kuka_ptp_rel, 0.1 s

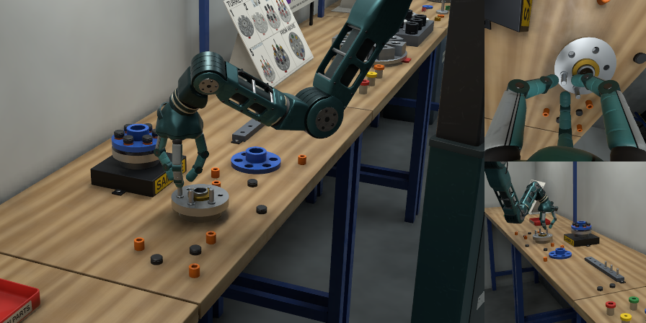R joints -61 26 97 -33 -97 -134, 356 369 87, 0 0 -100, -100 -6 0, 24, tips 0 -21 152, 17 10 152, -18 10 152. Torso joints 725. Base. Camera -645 1514 760, 55 -74 -39, -80 -60 1

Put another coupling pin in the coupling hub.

PTP_REL {A1 1.53, A2 -0.52, A3 3.16, A4 -0.17, A5 -2.08, A6 -1.62}
GRIP(27.2)
